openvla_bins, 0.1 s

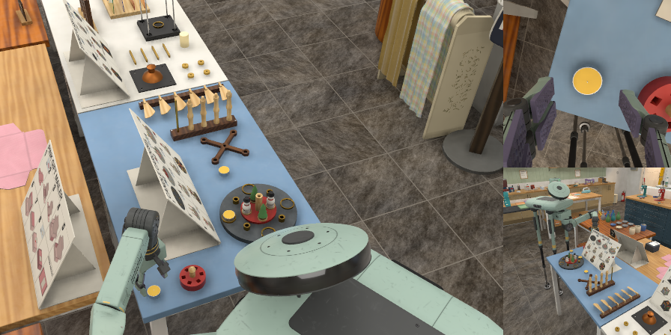R -275 312 1622, -2 72 70, 74 -46 49, 65. Base. Camera 1430, 2 -72 -70

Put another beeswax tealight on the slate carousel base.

128 130 130 128 128 128 123 128 128 128
